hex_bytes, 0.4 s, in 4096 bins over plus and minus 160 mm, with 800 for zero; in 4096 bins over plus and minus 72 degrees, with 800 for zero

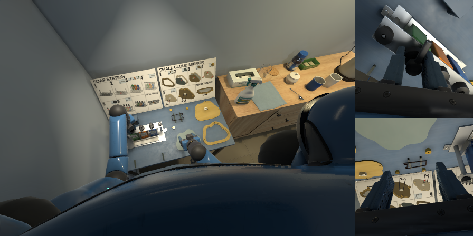R 54 815 282, -19 78 60, -96 0 -29, 70. L -286 822 334, 0 100 0, 73 0 69, 31. Base. Camera 951, 0 89 45, 100 0 0

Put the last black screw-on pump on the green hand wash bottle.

8008008008008008004167FD80C8027FD7FEA11840800800800
